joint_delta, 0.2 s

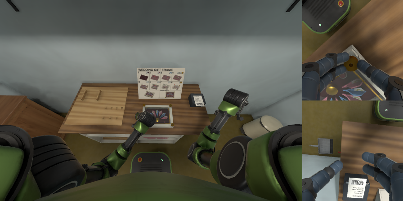R joints 32 6 130 -29 -105 -148, 391 -473 1030, -1 0 -100, -18 98 0, 31, tips 0 -25 145, 12 24 147, -12 24 146. L joints -40 -9 119 -41 -101 -107, 384 67 883, 1 0 -100, 72 70 0, 14, tips 0 15 144, 12 -14 146, -12 -16 146. Torso joints 662. Base. Head 0 57. Camera 115 -4 1654, 53 0 -85, 0 -100 0

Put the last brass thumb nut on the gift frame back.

R500500500500500500499t500499500i500499500m500500500 L500495484502516514486t500488495i500510496m500514494 B500500500
